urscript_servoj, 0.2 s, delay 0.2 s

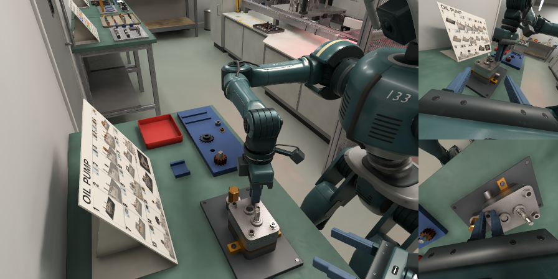R joints 90 12 -85 90 -90 95 96, 441 14 105, 1 1 -100, 31 95 1, 12. L joints 63 92 -89 123 8 32 -120, 395 220 138, 45 -88 -13, -89 -45 -1, 75. Torso joints 370. Base. Camera 725 447 631, -29 -76 -57, -93 37 -2
servoj([1.5692, 0.2145, -1.4807, 1.5741, -1.5768, 1.6504, 1.6754]) # right
rq_move(226) # right
servoj([1.1076, 1.6023, -1.5518, 2.1394, 0.1384, 0.5542, -2.0880]) # left
rq_move(81) # left
set_torso([0.370])
set_base([0.000, 0.000, 0.0000])

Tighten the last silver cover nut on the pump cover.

servoj([1.5765, 0.2210, -1.4910, 1.5784, -1.5638, 1.6389, 2.5273]) # right
rq_move(240) # right
servoj([1.1072, 1.6021, -1.5522, 2.1397, 0.1391, 0.5538, -2.0895]) # left
set_base([0.000, 0.000, 0.0002])
